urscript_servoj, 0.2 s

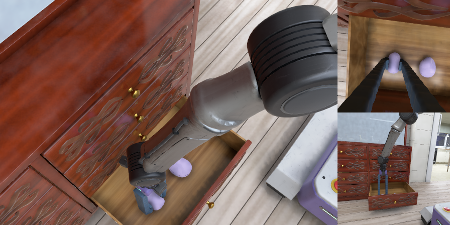R joints 42 108 45 0 26 48, 597 -512 103, 0 -1 -100, -100 0 0, 42. Torso joints 80. Camera 737 -325 1276, -33 -27 -91, -64 77 0
servoj([0.7332, 1.8862, 0.7883, -0.0047, 0.4615, 0.8401])
rq_move(199)
set_torso([0.080])

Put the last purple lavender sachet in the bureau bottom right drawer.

servoj([0.7331, 1.8874, 0.7853, -0.0052, 0.4647, 0.8407])
rq_move(145)
